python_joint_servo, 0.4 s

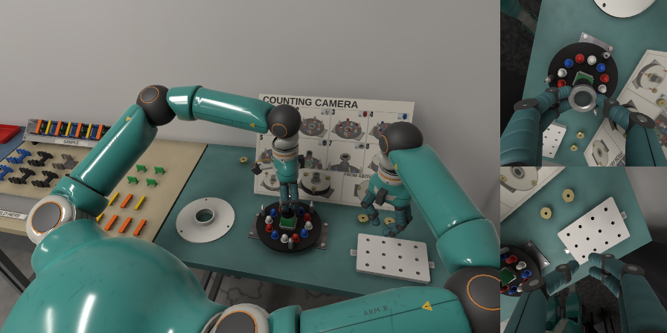R joints 120 85 -75 100 -75 97 -36, 513 -300 136, 0 0 -100, -18 -98 0, 13, tips 0 -15 146, 12 15 146, -12 15 147. L joints 140 32 -89 82 -66 85 116, 483 -70 128, 1 0 -100, 78 63 1, 33, tips 0 26 145, 12 -24 146, -12 -24 146. Torso joints 363. Base. Camera -59 -406 789, 59 48 -65, 57 -82 -9
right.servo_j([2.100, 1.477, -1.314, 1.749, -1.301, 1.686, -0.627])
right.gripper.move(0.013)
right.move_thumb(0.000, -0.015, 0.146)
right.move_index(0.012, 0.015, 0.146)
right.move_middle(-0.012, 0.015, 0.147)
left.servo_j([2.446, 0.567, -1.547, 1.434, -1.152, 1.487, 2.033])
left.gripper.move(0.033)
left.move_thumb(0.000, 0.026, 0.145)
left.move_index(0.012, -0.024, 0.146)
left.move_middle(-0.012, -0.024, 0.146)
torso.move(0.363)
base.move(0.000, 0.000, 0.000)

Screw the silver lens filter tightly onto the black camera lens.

right.gripper.move(0.014)
right.move_thumb(0.000, -0.016, 0.146)
left.servo_j([2.372, 0.561, -1.438, 1.434, -1.236, 1.560, 1.158])
left.gripper.move(0.018)
left.move_thumb(0.000, 0.012, 0.141)
left.move_index(0.012, -0.013, 0.143)
left.move_middle(-0.012, -0.013, 0.143)
